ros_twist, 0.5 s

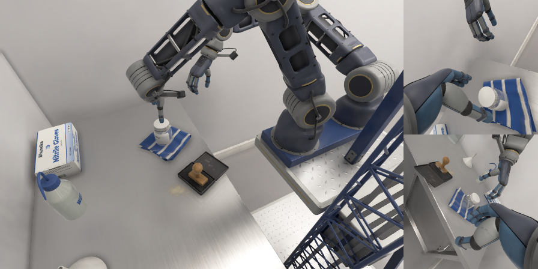R 511 349 152, 0 0 -100, -31 95 0, 44, tips 12 11 104, 18 67 106, 3 68 105, -11 68 102. L 435 534 162, 0 0 -100, -96 26 0, 81, tips 13 8 104, 18 -86 105, 3 -86 105, -11 -87 102. Camera -163 643 646, 64 -28 -71, -42 -91 -2

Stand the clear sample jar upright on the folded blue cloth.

right_twist: {linear: {x: 0.000, y: 0.000, z: 0.000}, angular: {x: 0.00, y: 0.00, z: 0.00}}
right_gripper: {position: 0.044}
right_thumb: {thumb_x: 0.000, thumb_y: 0.000, thumb_z: 0.000}
right_index: {index_x: 0.000, index_y: 0.000, index_z: 0.000}
right_middle: {middle_x: 0.000, middle_y: 0.000, middle_z: 0.000}
right_ring: {ring_x: 0.000, ring_y: 0.000, ring_z: 0.000}
left_twist: {linear: {x: -0.071, y: 0.045, z: 0.095}, angular: {x: 0.00, y: 0.00, z: 0.00}}
left_gripper: {position: 0.081}
left_thumb: {thumb_x: 0.000, thumb_y: 0.000, thumb_z: 0.000}
left_index: {index_x: 0.000, index_y: 0.000, index_z: 0.000}
left_middle: {middle_x: 0.000, middle_y: 0.000, middle_z: 0.000}
left_ring: {ring_x: 0.000, ring_y: 0.000, ring_z: 0.000}
